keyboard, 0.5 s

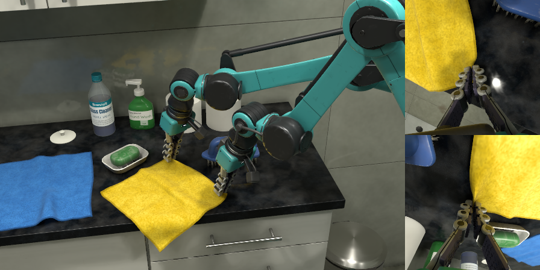R -114 818 1186, -22 96 18, -74 -4 -67, 3. L 27 817 1029, -26 94 23, 75 4 66, 2. Camera 845, -1 54 84, 100 3 0

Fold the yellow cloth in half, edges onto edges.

R> d3 r101 s1 q1 j6 z2 L> d1 r100 s2 i2 j1 x2
